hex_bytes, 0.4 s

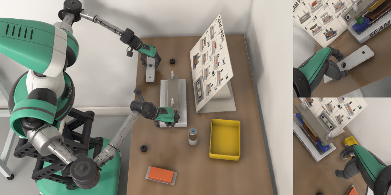R -30 1305 880, 0 100 0, 94 0 33, 53, tips 15 12 124, 23 81 125, 7 81 125, -10 40 66, -21 39 60. L -100 1389 1323, 0 100 -1, -100 0 5, 38, tips 15 -20 124, 23 -73 125, 6 -73 125, -10 -43 56, -22 -41 51. Base. Camera 2227, -7 78 62, 100 9 0

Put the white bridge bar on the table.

80080080080080080071F80080080080080080080080080080080080080080080078F8318F1800800800C0C800800800800800800800800800800800800800800800800800800
